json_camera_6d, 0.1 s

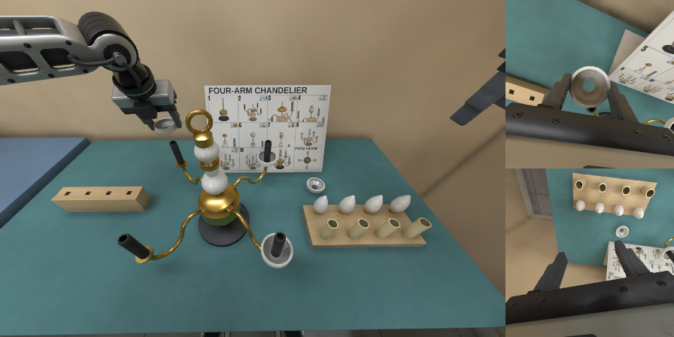R 351 -92 254, 8 54 84, -94 33 -12, 76. L -237 -121 461, -6 36 93, 99 -11 11, 58. Base. Head 0 46. Camera 476, 0 -70 -72
{"right": {"position": [0.351, -0.092, 0.254], "rotation": [0.338, 0.775, -0.534, -0.937, 0.328, -0.118], "gripper": 0.076}, "left": {"position": [-0.237, -0.121, 0.461], "rotation": [-0.145, -0.925, 0.351, 0.988, -0.113, 0.108], "gripper": 0.058}, "base": [0.000, 0.000, 0.000], "head": [-0.001, 0.800]}

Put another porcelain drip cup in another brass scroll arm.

{"right": {"position": [0.351, -0.092, 0.254], "rotation": [0.338, 0.775, -0.533, -0.937, 0.328, -0.118], "gripper": 0.076}, "left": {"position": [-0.222, -0.116, 0.444], "rotation": [-0.113, -0.925, 0.362, 0.993, -0.088, 0.085], "gripper": 0.048}, "base": [0.000, 0.000, 0.000], "head": [0.001, 0.797]}
